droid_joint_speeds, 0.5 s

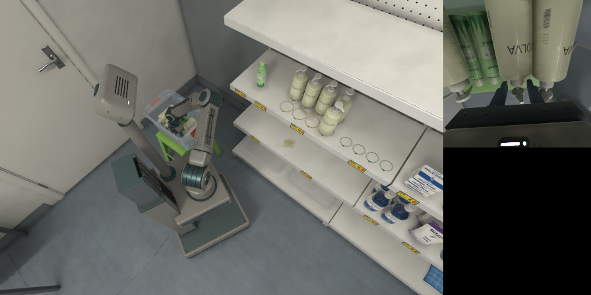R joints -48 72 54 105 -73 49 -65, 64 483 542, -8 -3 -100, 41 -91 0, 41. Torso joints 330. Base. Camera 83 -446 1890, 13 45 -88, 90 -43 -9

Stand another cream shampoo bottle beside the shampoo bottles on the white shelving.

[-0.07, 0.10, -0.11, -0.06, -0.09, -0.09, 0.05, 0.63, 0.000, 0.000, 0.000, 0.000]
